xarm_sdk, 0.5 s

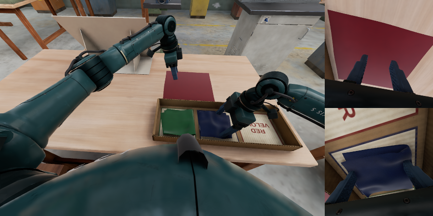R 396 -174 20, -1 27 -96, -100 -4 0, 94. L 604 38 75, 2 -25 -97, 100 9 0, 44. Base. Head 10 52. Camera 103 13 441, 61 11 -79, 17 -98 0
right.set_servo_cartesian([395.8, -174.2, 20.4, 179.8, 15.4, -87.5])
right.set_gripper_position(723)
left.set_servo_cartesian([604.4, 37.6, 75.5, -180.0, 14.8, 95.0])
left.set_gripper_position(344)
base.move(0.0, 0.0, 0.0)
head.move(10.0, 52.0)

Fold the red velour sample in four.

right.set_servo_cartesian([414.3, -169.6, 69.3, 179.8, 11.0, -85.5])
right.set_gripper_position(337)
left.set_servo_cartesian([604.5, 37.5, 75.4, -180.0, 14.7, 95.0])
head.move(9.9, 51.9)
